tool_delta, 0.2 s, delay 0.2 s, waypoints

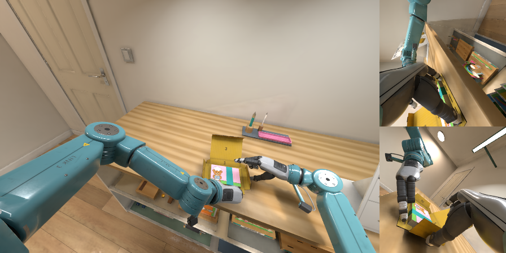R 218 447 295, -60 72 34, -63 -69 35, 58, tips 15 -3 124, 15 96 126, 6 43 74. L 141 492 241, 14 76 63, -98 1 20, 66, tips 15 11 123, 16 -97 126, 6 -44 75. Base. Head 12 38. Camera 506, 0 62 79, 100 0 0

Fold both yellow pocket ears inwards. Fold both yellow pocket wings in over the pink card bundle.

R500501500500500500499t500501500i500500500m500500500 L503503504498500501485t501498500i503506501m500500500 B500500500 E499500
